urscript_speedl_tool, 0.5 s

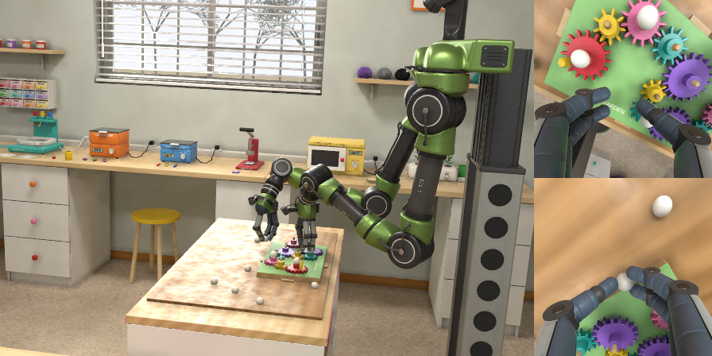R 20 616 2025, -1 100 0, 64 0 77, 10, tips 0 -14 144, 12 12 146, -12 14 146. L 142 580 1850, 0 100 1, -31 -1 95, 28, tips 0 23 146, 12 -23 146, -12 -22 146. Base. Camera 1434, 1 20 98, 100 -4 0

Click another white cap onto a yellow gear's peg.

speedl(in_tool([-0.146, 0.108, -0.033, 0.00, 0.00, 0.00]), a=5) # right
rq_move(255) # right
set_thumb([0.000, 0.000, 0.000]) # right
set_index([0.000, 0.000, 0.000]) # right
set_middle([0.000, -0.002, -0.001]) # right
speedl(in_tool([0.159, -0.170, 0.002, 0.00, -0.01, -0.08]), a=5) # left
rq_move(197) # left
set_thumb([0.000, 0.000, 0.000]) # left
set_index([0.000, 0.000, 0.000]) # left
set_middle([0.000, 0.000, 0.000]) # left
set_base([0.000, 0.000, 0.000])
